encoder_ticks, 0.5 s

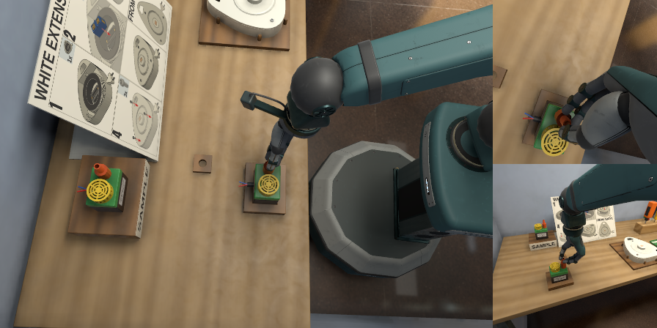R joints -14 14 99 66 121, 532 136 122, 19 57 -80, -24 -76 -60, 9, tips 14 33 124, 25 62 126, 6 51 124. Torso joints 480. Camera 604 366 769, -3 -32 -95, -99 -11 7
1893,2210,3177,2801,3429,9,14,33,124,25,62,126,6,51,124,480

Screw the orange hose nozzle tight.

1852,2203,3192,2796,3938,0,16,43,121,23,55,123,6,49,123,480
